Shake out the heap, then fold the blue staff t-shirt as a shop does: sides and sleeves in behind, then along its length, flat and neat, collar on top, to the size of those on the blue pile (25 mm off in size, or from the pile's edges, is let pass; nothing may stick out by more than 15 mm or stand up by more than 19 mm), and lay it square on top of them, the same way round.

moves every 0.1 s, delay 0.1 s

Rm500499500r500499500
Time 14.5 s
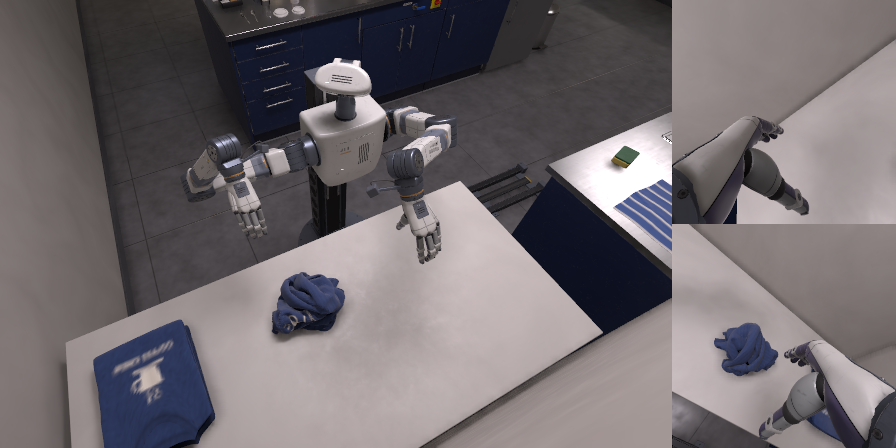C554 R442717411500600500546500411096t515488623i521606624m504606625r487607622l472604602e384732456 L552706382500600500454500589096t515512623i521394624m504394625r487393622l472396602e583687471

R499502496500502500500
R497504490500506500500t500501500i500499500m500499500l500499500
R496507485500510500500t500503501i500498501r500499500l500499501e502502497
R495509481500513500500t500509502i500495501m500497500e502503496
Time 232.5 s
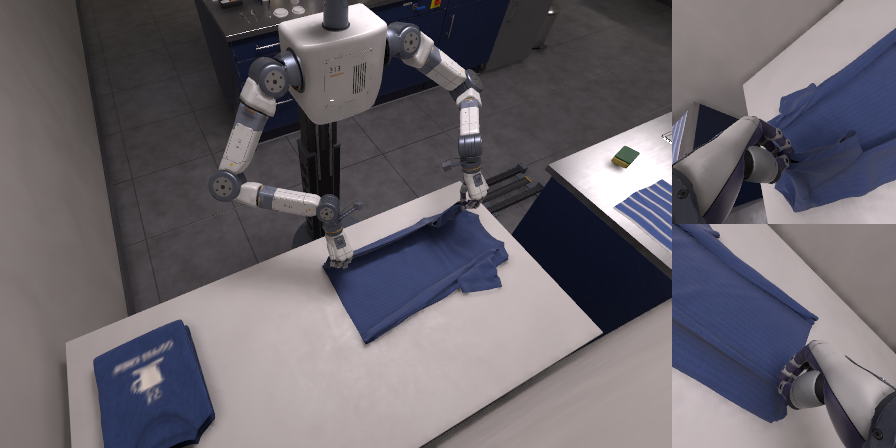C554 R507776410491598516545519413000t515546621i517558625m504554624r488552622l472554609e418712439 L615753452491598516449482584000t516450620i525443625m503444625r487449622l472446609e621699549

R506509488505500502500 L514519472505501503500i496519492
R505509490505500503500 L512521475505501502500m502510495
R504510491505500503500 L512524477505500502500
R504511492505500503500 L511526479505500502500
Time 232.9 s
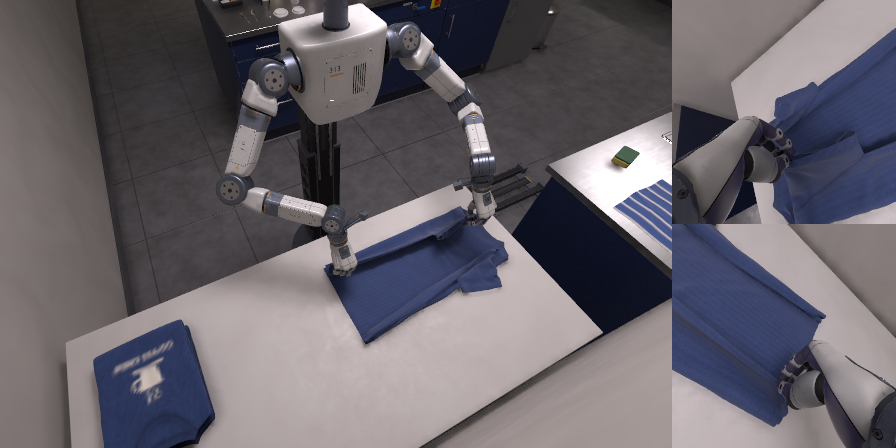C554 R509779406487596524544527415000t515547621i517558625m504554624r488552622l472554609e424713436 L621761441486596523452473583000t516449620i527444625m503444625r487449622l472447609e619704535

R504511493505500502500 L510527480504501502500m502510495
R503511494505500502500e511500493 L509527482504501502500
R502510494504500502500 L508527485504500502500
R502509495504500502500 L506524487503500502500
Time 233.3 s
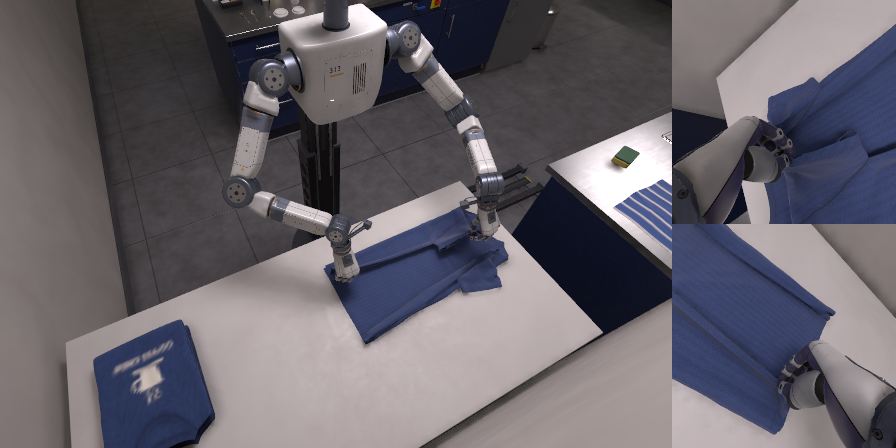C554 R511784403484594531543535417000t515547621i517558625m504554624r488552622l472554609e429713434 L625772434483594530453466581000t516449620i527444625m504444625r487449622l472447609e615707523

R502509496504500502500 L505523489503500502500
R502508497503500501500 L504521492503500501500
R501507497502500501500 L504519493502500501500
R501506497502500501500 L503518495502500501500
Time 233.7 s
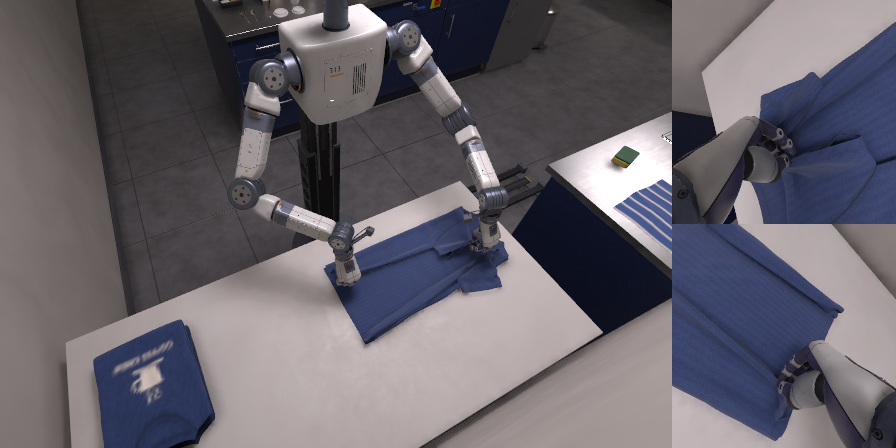C554 R511787402482592535543540419000t515547621i517558625m504554624r488552622l472554609e433714433 L627781430480592534455460580000t516449620i527444625m504444625r487449622l472447609e611708513

R501505498502500501500 L502515496502500501500
L501509498
hold
L500500500
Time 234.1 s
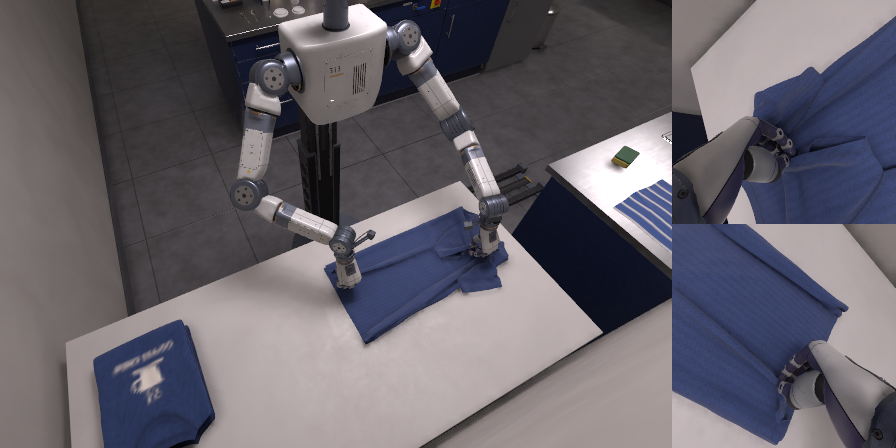C554 R512789401481591537542542420000t515547621i517558625m504554624r488552622l472554609e435714432 L627786429479591536455458579000t516449620i527444625m504444625r487449622l472447609e608708507

L500500500
hold
hold
hold
hold
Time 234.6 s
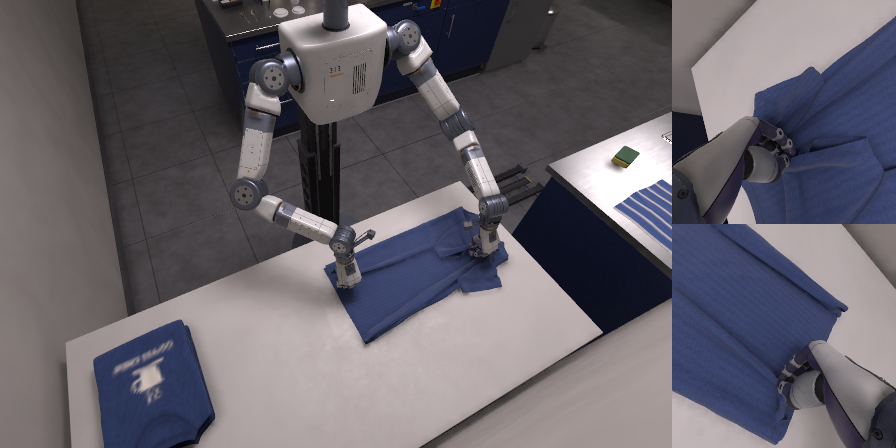C554 R512789401481591537542542419000t515547621i517558625m504554624r488552622l472554609e435714432 L627786429479591536455458579000t516449620i527444625m504444625r487449622l472447609e608708507

hold
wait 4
R500501500t505525487i503479492m501493497 L500502500499500499500t503479488i493517493
R500501499499500500500t503512495i503486495m500497499r500503500l500503500 L501504499t501491496i493511496m500505498r500497500l500497501
R501501499498500499500t500496501i502496498m500501500r500506500l500506500 L501505499498500499500t499508502i495503499m500500499r500494500l500493500
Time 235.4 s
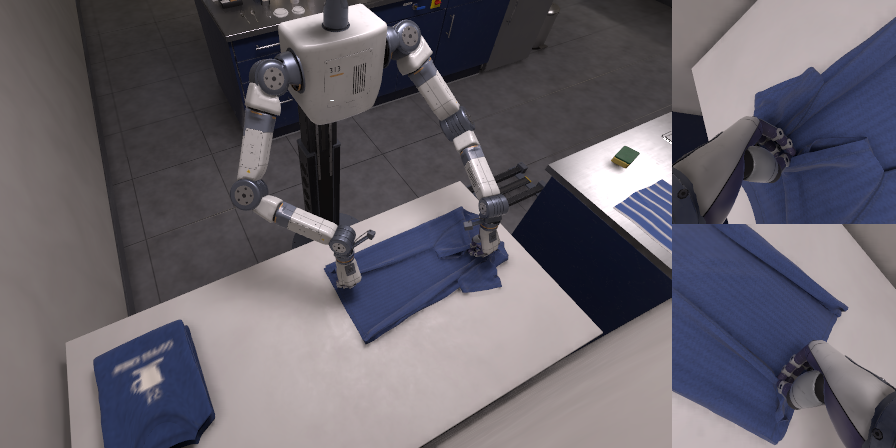C554 R512789401481591537542542419000t516547621i519558626m504555624r488552622l472554609e435714432 L627786428479591536455459579000t516449620i527444625m504444625r487449622l472447609e608708507

R501501499498500499500t498486503i500502500m500506501r500508500l500507500 L500504498498501499500t500517504i497497500m500496500r500492500l501493500
R500501499498500499500t498485503i500502500r500507500l500506500 L500503499498501499500t502519504i498496500m501496499r500493500l500493500
R500500499498500499500t499486502i500506500m500507501r500506500l500506500 L500502499498500499500t502518503i498493500m501494500r500494500l500494500
R500500499498500499500t500494501i500504500m500503500 L501501499498500499500t500507501i499496500m500496500r500496500
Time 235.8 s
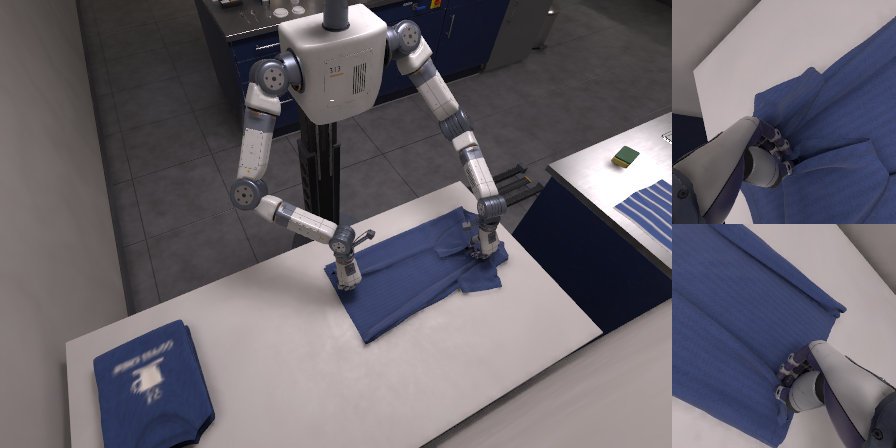C554 R512789401482592535542539418009t515536624i521559626m504560625r488559622l472561609e434714433 L628788428481592534455461580008t515464624i522441625m504440625r487441621l473439609e607709508

R501499500498500499500t500496500i500504500m500504500r500505500l500505500 L500500499498500499500t499503500i500496500m500496500r500495500l500495500
R501499500498500499500r500503500 L501500499498500498500
R501500499497500499500t500497500i500504500m500504500r500504500l500504500 L501500499498500498500t500503500i500496500m500496500r500495500l500495500
R500500499497500499500r500503500 L501499499498500499500r500497500l500497500
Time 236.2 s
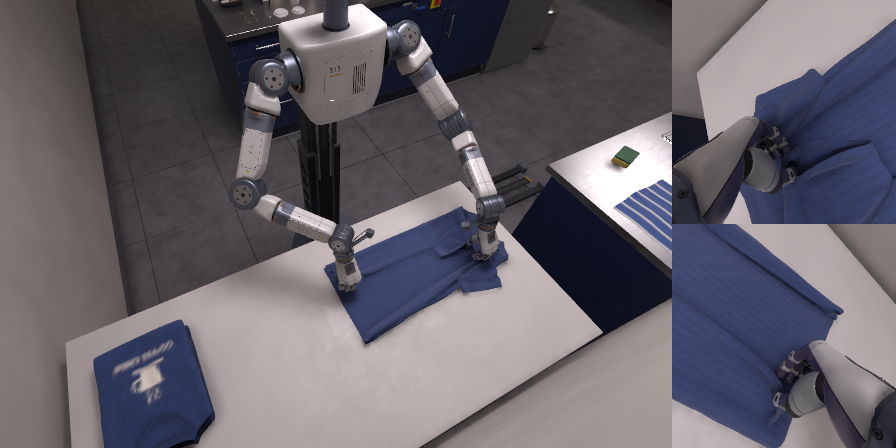C554 R512789400483593532543536417021t515528625i521564625m504565625r488565622l472567609e434714433 L628788427483593531454464581021t515471624i521436625m504435625r487435621l472433609e607709509

R500500499498500499500t500496500i500505500m500504500r500504500l500504500 L500499499498500499500t500504500i500495500m500496500r500496500l500496500
R501499498498500499500i500503500r500503500 L500499498497500499500t500503500i500497500e504498504
R501498498498500499500t500497500i500503500m500503500r500503500l500503500 L501499498497500499500t500503500i500497500m500497500r500497500l500497500e504498503
R502496497496500498500 L502496497496500498500
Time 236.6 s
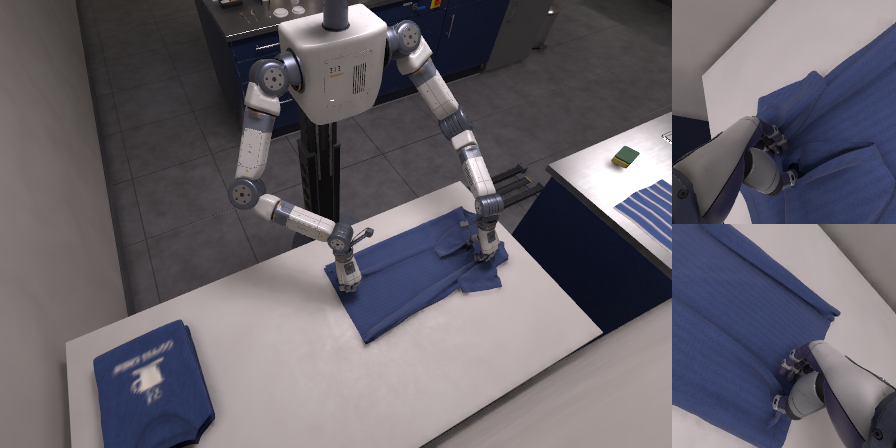C554 R512789400485594529544533416030t515525625i521569625m504569625r488570622l472572609e433715434 L628788427484595528453468582030t515475625i521431625m504431625r487430621l472428609e608709510

R502493496495500497500t500498500i500502500m500502500r500502500l500502500 L503492496495500497500t500502500i500498500m500498500r500498500l500498500
R503490494494500497500 L504488494494500497500t500502500
R503487492494500497500t500497500i500502500m500502500r500502500l500502500 L505485492494500497500t500502500i500498500m500498500r500498500l500498500
R504485492494500497500 L504483492495500497500t500502500
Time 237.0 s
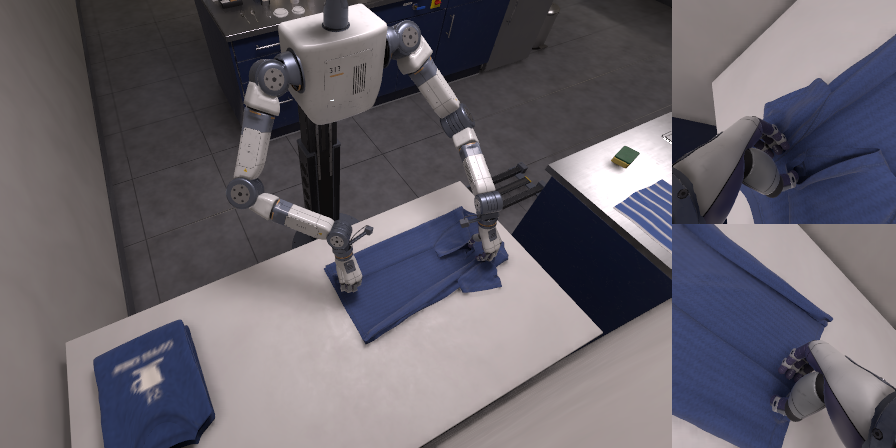C554 R513786398488597523545526414034t514523625i521572625m504571625r488572622l472574609e431714434 L630785425488597522453475584034t515478625i521428625m504428625r487428622l472426609e609709513

R504484492494500497500m500502500l500502500 L504481493495500497500
R504484494494500497500m500501500r500501500 L504480494494500497500l500499500
R504483495493500497500i500501500 L503479495493500496500t500501500i500499500m500499500r500499500
R504482496493500496500 L502477496492500496500
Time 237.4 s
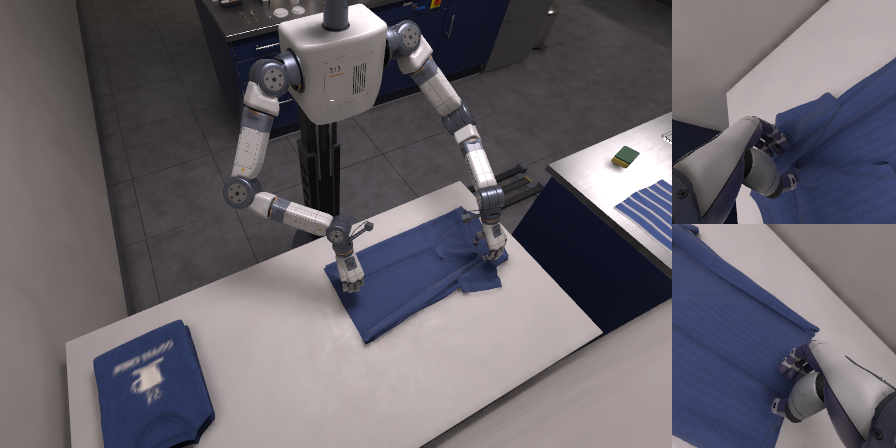C554 R515780394492599515546517413038t514521625i521573625m504573625r488574622l472576609e429713434 L631778421492599514452484586037t515479625i521427625m504427625r487426622l472425609e611708516

R505480496492500496500t501499500m500501500r500501500 L501475496492500496500l500499500
R506479496492500496500e495496498 L501474497493500496500
R506480497493500497500 L502474497493500497500
R504487498496500498500 L501484498496500498500
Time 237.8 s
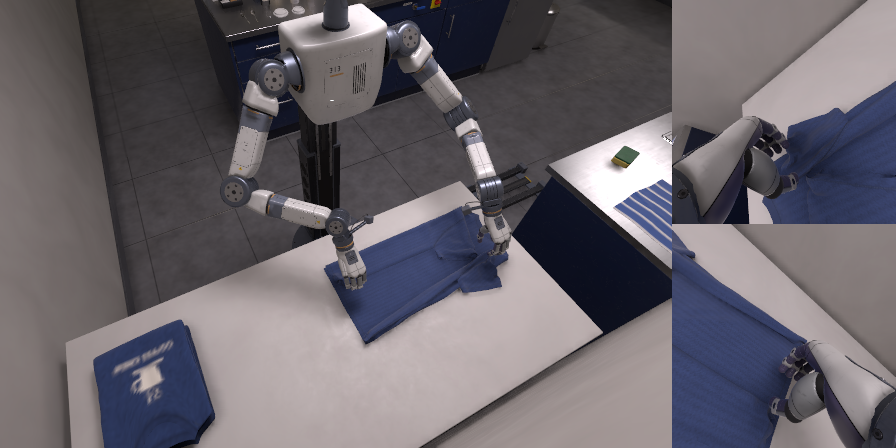C554 R518772393498600504546505411039t515520625i521574625m504574626r488575622l472576609e427713434 L632768420498600504451496587039t515480625i521426625m504426625r487426622l472424609e614708521

hold
hold
L500500500
hold
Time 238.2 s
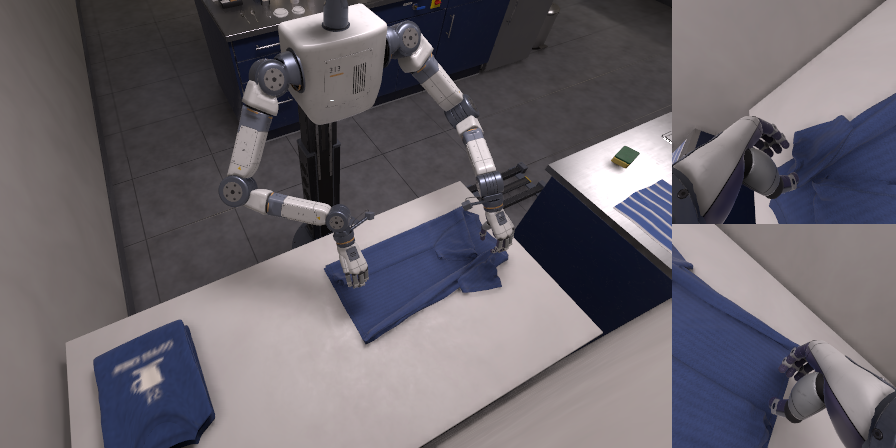C554 R519769392500600501546501411040t515520625i521574625m504574626r488575622l472576609e426712434 L633764419500600500451500587039t515480625i521426625m504426625r487426622l472423609e615707523

R497502506500503500500 L493503504500497500500
R493505517501509500500 L480508510501492501500
R489508525502513500500 L470513516501488502500
R488509527502514501500 L468514517501486502500
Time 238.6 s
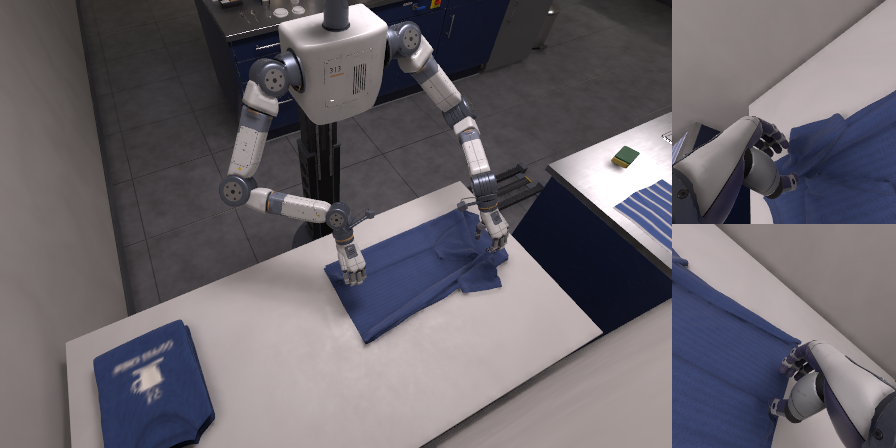C554 R517770396500600502539502408040t515520625i521574625m504574626r488575622l472576609e426713436 L628766421499600501445499584039t515480625i521426625m504426625r487426622l472423609e613709524

R489509525503514501500 L470514516502486502500
R491510523503515500500 L473514514502487502500
R491511519503515501500 L477515512502487502500
R492511517502514501500 L479515511502486502500e486511500
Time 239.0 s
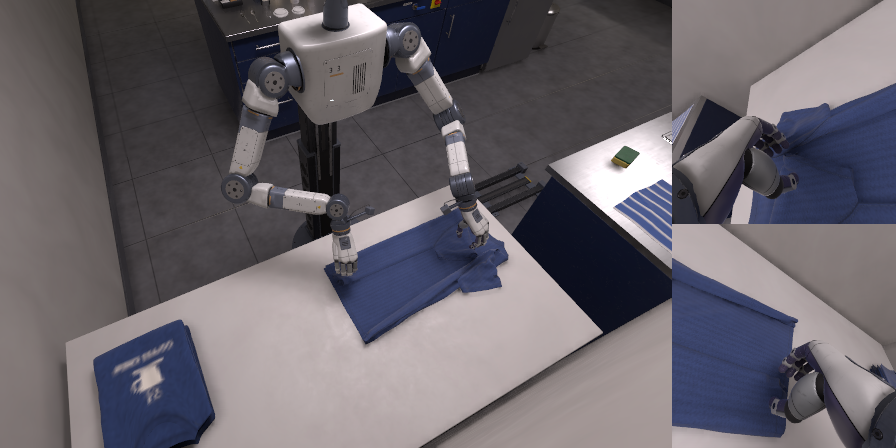C554 R512774406500600505520505402040t515520625i521574625m504574626r488575622l472576609e425718443 L616772428496600502430496572039t515480625i521426625m504426625r487426622l472423609e606716527

R493511515502514501500 L481514509502486502500
R494511513502514501500e506508511 L485514508502486502500
R496511509503515500500e508507509 L489514506502487502500
R497512505503515500500 L493514504502487502500
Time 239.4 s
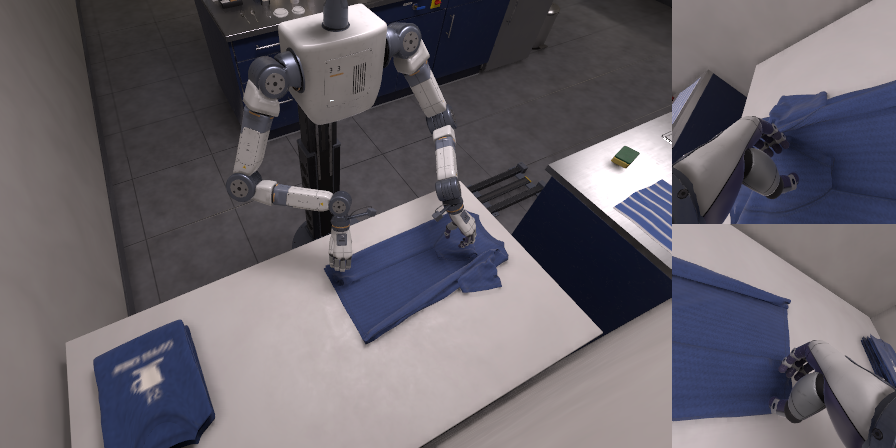C554 R509778412500600508500508400040t515520625i521574625m504574626r488575622l472576609e427722449 L609777431492600503418492556039t515480625i521426625m504426625r487426622l472423609e600720527

R498513503502511501500 L496515502502490501500
R499514501 L499516501501494500500
R500515499500501500500 L501516500
R499516498 L502516499500500500500
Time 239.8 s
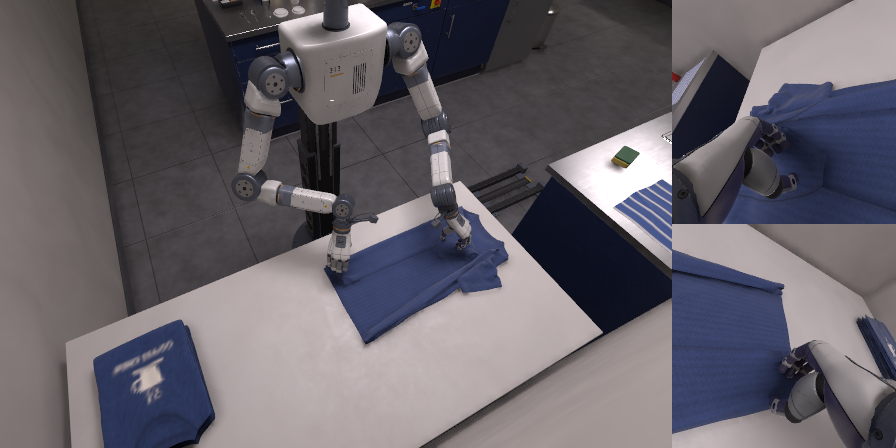C554 R509784413501599510487511401040t515520625i521574625m504574626r488575622l472576609e430725452 L607783432491599504412490546039t515480625i521426625m504426625r487426622l472423609e595723525

R499515498 L502514499
R499512498 L503511498
R499508495 L506508498
R497505491 L510505498
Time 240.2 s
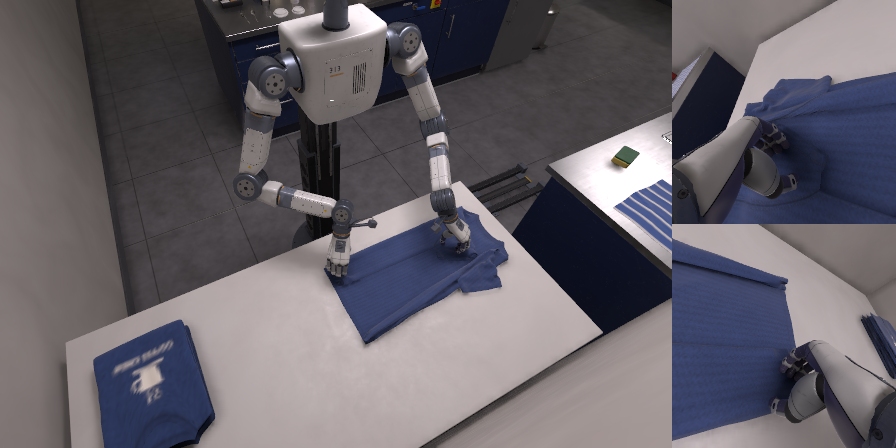C554 R508789412501599511487511401040t515520625i521574625m504574626r488575622l472576609e431725453 L609789431491599504412490546039t515480625i521426625m504426625r487426622l472423609e594723524

R496502488 L514502498
R495501486 L517501497
R495501486 L518500496
R495500485 L517500496
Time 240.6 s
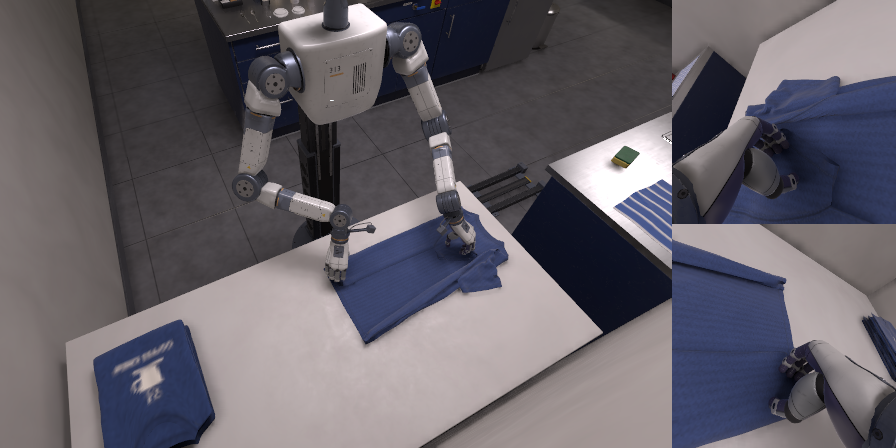C554 R507790408501599511487511401040t515520625i521574625m504574626r488575622l472576609e431725452 L613790431491599504412490546039t515480625i521426625m504426625r487426622l472423609e595722522

R495500486 L517500496
R495500486 L517500497
R495500487 L517500497
R495500487e498496492 L516500497
